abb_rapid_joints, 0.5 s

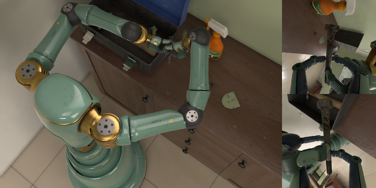R joints 93 48 -65 84 121 -104 108, 410 -157 246, -26 51 -82, 39 -72 -58, 3, tips 0 -8 84, 0 5 84. L joints 98 15 -81 100 -112 49 37, 431 -156 248, 38 -73 -57, 37 -45 81, 14, tips 0 15 85, 0 -10 85. Torso joints 329. Camera -65 -473 1337, 25 26 -93, 60 -80 -6
T_ROB_R: MoveAbsJ [93.0,48.2,-65.1,84.0,121.4,-104.2,108.2], vmax, fine, tool0;
T_ROB_R: g_MoveTo 2.9;
T_ROB_R: Set_thumb [0.0,-8.4,83.8];
T_ROB_R: Set_index [0.0,5.4,84.3];
T_ROB_L: MoveAbsJ [97.8,15.5,-80.9,100.3,-111.6,49.0,37.2], vmax, fine, tool0;
T_ROB_L: g_MoveTo 13.9;
T_ROB_L: Set_thumb [0.0,14.7,84.8];
T_ROB_L: Set_index [0.0,-10.1,85.0];
Set_torso [328.8];

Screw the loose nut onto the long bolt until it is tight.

T_ROB_R: g_MoveTo 0.0;
T_ROB_R: Set_thumb [0.0,3.7,76.2];
T_ROB_R: Set_index [0.0,-14.6,64.2];
T_ROB_L: g_MoveTo 5.2;
T_ROB_L: Set_thumb [0.0,10.1,83.9];
T_ROB_L: Set_index [0.0,-6.0,84.6];
